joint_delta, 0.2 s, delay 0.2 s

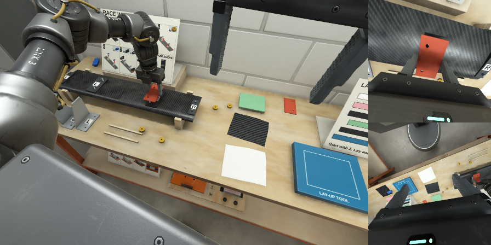R joints 145 0 -83 99 -84 55 -164, 316 22 541, 0 0 -100, 0 100 0, 110. L joints 97 38 -121 68 -67 15 -51, 604 427 126, 0 0 -100, 14 -99 0, 57. Torso joints 804. Base. Head 26 52. Camera 118 33 673, 55 27 -79, 44 -90 0

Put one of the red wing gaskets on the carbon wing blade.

L492496502498506497504491 B500500500 E500500
